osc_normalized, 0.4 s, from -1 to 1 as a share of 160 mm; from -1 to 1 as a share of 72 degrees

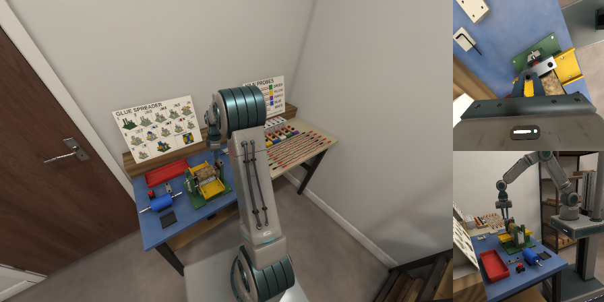R 575 -22 992, 1 0 -100, -97 26 -1, 16. Base. Camera 3 122 1542, 71 -25 -66, -33 -94 0

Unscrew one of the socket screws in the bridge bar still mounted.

[0.000, -0.002, -0.006, 0.001, 0.002, -0.513, 0.99, 0.000, 0.000, 0.000]
